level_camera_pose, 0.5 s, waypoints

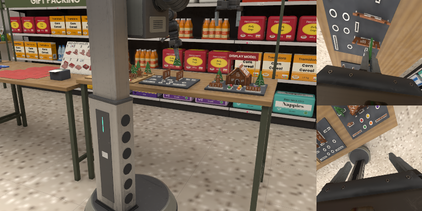R 367 37 1540, 0 100 0, 76 0 -65, 110. L 132 268 1924, 18 98 -9, 42 1 91, 5. Base. Camera 1285, 0 31 95, 100 0 0
R592509635500600500576500435110 L533567731518598491542501591005 B500500500

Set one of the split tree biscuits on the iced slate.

L555576719519598491542500591000
